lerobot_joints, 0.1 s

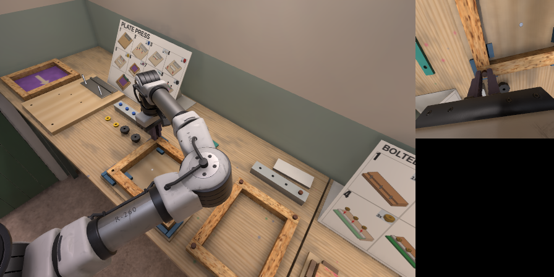R joints 28 102 -92 102 -78 86 -18, 700 203 58, 0 0 -100, -100 -4 0, 12. Torso joints 596. Base. Camera 390 -248 644, 55 39 -74, 65 -76 8
{"j1.pos": 27.8, "j2.pos": 102.3, "j3.pos": -91.9, "j4.pos": 102.3, "j5.pos": -78.2, "j6.pos": 85.7, "j7.pos": -18.4, "grip.pos": 11, "t1.pos": 595.7, "forward.pos": 0.0, "left.pos": 0.0, "turn_left.pos": 0.0}

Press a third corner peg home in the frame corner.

{"j1.pos": 27.7, "j2.pos": 102.2, "j3.pos": -92.0, "j4.pos": 102.3, "j5.pos": -78.2, "j6.pos": 85.6, "j7.pos": -18.4, "grip.pos": 28, "t1.pos": 595.7, "forward.pos": -0.2, "left.pos": 0.0, "turn_left.pos": 0.0}
